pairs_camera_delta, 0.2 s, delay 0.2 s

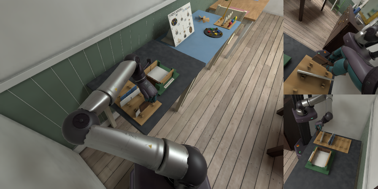R 47 23 708, 0 58 81, 74 55 -39, 7, tips 15 33 124, 24 55 125, 6 55 125, -10 42 57, -21 41 52. Camera 731, 0 -59 -81

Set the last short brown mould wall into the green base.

position x=+26 y=-58 z=+42 rotation rx=-1.4 ry=-10.7 rz=-13.8 grip=-7 thumb thumb_x=+1 thumb_y=+17 thumb_z=-5 index index_x=-2 index_y=-10 index_z=-4 middle middle_x=+0 middle_y=-10 middle_z=-5 ring ring_x=+0 ring_y=+0 ring_z=+0 little little_x=+0 little_y=+1 little_z=-1
